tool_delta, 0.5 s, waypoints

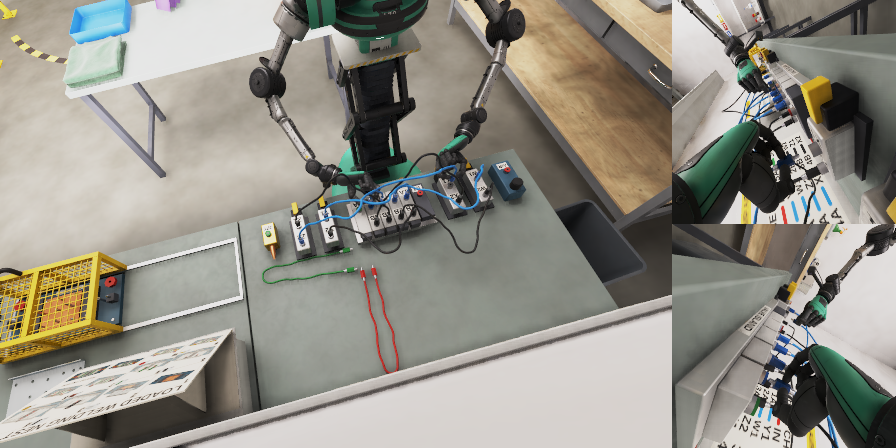R 33 897 530, 47 17 -87, 88 -7 46, 2, tips 18 34 106, 19 57 108, 6 45 62, -10 43 55, -22 42 50. L 295 884 594, 11 26 -96, 99 0 12, 3, tips 17 -34 106, 18 -58 108, 7 -45 63, -10 -43 55, -22 -42 51. Base. Camera 992, -8 89 45, 100 9 0

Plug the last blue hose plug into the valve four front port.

R504500501500500500498t500505498i501493496m500500500r500500500l500500500 L500500500500500500498t500493496i501508496m500500500r500500500l501500500 B500500500
